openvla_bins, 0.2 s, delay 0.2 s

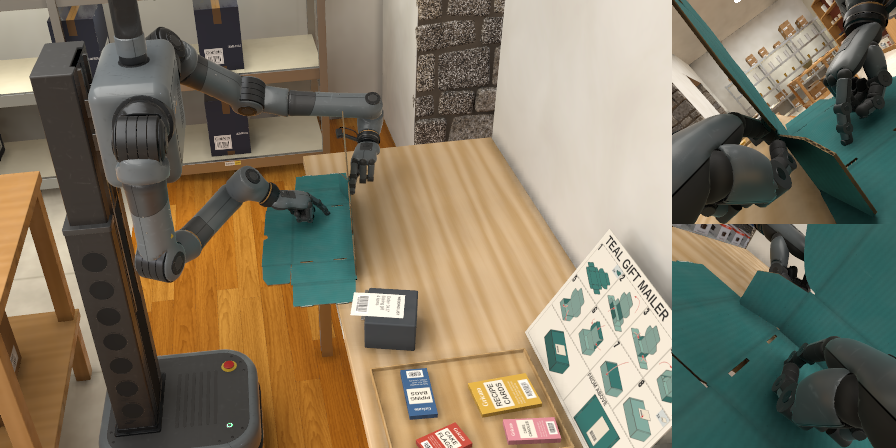R -83 -3 2140, 26 75 61, 95 -33 -1, 0, tips 35 77 95, 30 112 120, 6 40 65, -13 38 59. L 63 -95 2185, -3 99 11, 11 -11 99, 0, tips 35 -76 96, 30 -111 120, 6 -40 65, -13 -37 59. Base. Camera 2021, -3 -82 -57

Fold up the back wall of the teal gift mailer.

128 128 128 128 128 128 0 128 128 128 128 128 129 128 128 128 128 128 128 120 127 128 137 129 129 0 128 127 127 128 128 128 128 128 128 128 128 128 128 128 128
